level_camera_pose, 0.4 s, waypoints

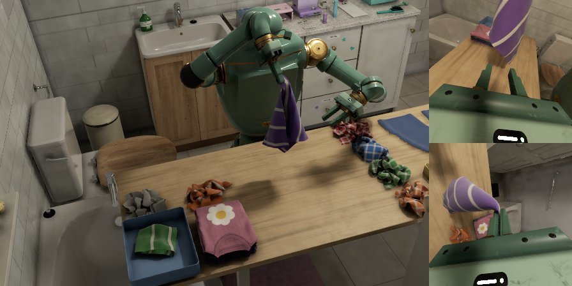R 167 764 1300, 32 72 -62, 32 -69 -64, 2. L 364 997 1373, -83 39 -39, -43 0 91, 36. Base. Camera 1243, -4 62 79, 100 7 0
R542691575532572438532431436002 L591749593417539461457500591036 B500500500

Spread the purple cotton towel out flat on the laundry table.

R542691575532572438532430436003
